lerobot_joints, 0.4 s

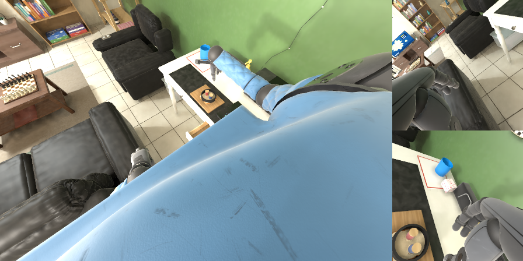R joints 23 37 -14 77 6 -78 55, 513 -520 1050, -9 -5 -99, 63 -78 -1, 40, tips 17 19 123, 26 76 124, 6 76 124, -13 40 66. L joints 18 24 -75 120 -13 -93 76, 294 47 1023, 0 0 -100, -100 0 0, 96, tips 17 13 122, 29 -106 123, 6 -107 125, -18 -107 121. Torso joints 633. Camera 64 -39 1616, 35 -26 -90, -60 -80 0
{"right_j1.pos": 23.1, "right_j2.pos": 36.7, "right_j3.pos": -14.0, "right_j4.pos": 77.5, "right_j5.pos": 6.2, "right_j6.pos": -77.6, "right_j7.pos": 54.9, "right_grip.pos": 42, "right_thumb_x.pos": 17.0, "right_thumb_y.pos": 19.0, "right_thumb_z.pos": 123.0, "right_index_x.pos": 26.2, "right_index_y.pos": 75.8, "right_index_z.pos": 124.3, "right_middle_x.pos": 5.6, "right_middle_y.pos": 76.0, "right_middle_z.pos": 124.4, "right_ring_x.pos": -13.1, "right_ring_y.pos": 40.1, "right_ring_z.pos": 66.4, "left_j1.pos": 18.3, "left_j2.pos": 23.9, "left_j3.pos": -75.2, "left_j4.pos": 120.3, "left_j5.pos": -12.5, "left_j6.pos": -92.7, "left_j7.pos": 75.6, "left_grip.pos": 100, "left_thumb_x.pos": 16.9, "left_thumb_y.pos": 12.6, "left_thumb_z.pos": 122.0, "left_index_x.pos": 29.1, "left_index_y.pos": -106.0, "left_index_z.pos": 123.5, "left_middle_x.pos": 5.6, "left_middle_y.pos": -106.9, "left_middle_z.pos": 124.6, "left_ring_x.pos": -18.0, "left_ring_y.pos": -107.0, "left_ring_z.pos": 121.0, "t1.pos": 633.1}

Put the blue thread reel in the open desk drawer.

{"right_j1.pos": 34.0, "right_j2.pos": 31.7, "right_j3.pos": -16.1, "right_j4.pos": 62.2, "right_j5.pos": -0.2, "right_j6.pos": -77.9, "right_j7.pos": 59.1, "right_grip.pos": 46, "right_thumb_x.pos": 17.0, "right_thumb_y.pos": 16.3, "right_thumb_z.pos": 123.1, "right_index_x.pos": 26.0, "right_index_y.pos": 77.2, "right_index_z.pos": 124.3, "right_middle_x.pos": 5.6, "right_middle_y.pos": 77.3, "right_middle_z.pos": 124.6, "right_ring_x.pos": -13.1, "right_ring_y.pos": 40.1, "right_ring_z.pos": 65.9, "left_j1.pos": 18.2, "left_j2.pos": 24.0, "left_j3.pos": -75.3, "left_j4.pos": 120.5, "left_j5.pos": -12.7, "left_j6.pos": -92.8, "left_j7.pos": 75.6, "left_grip.pos": 100, "left_thumb_x.pos": 16.8, "left_thumb_y.pos": 12.6, "left_thumb_z.pos": 122.0, "left_index_x.pos": 29.1, "left_index_y.pos": -105.9, "left_index_z.pos": 123.5, "left_middle_x.pos": 5.6, "left_middle_y.pos": -106.9, "left_middle_z.pos": 124.6, "left_ring_x.pos": -18.0, "left_ring_y.pos": -107.0, "left_ring_z.pos": 121.0, "t1.pos": 633.1}
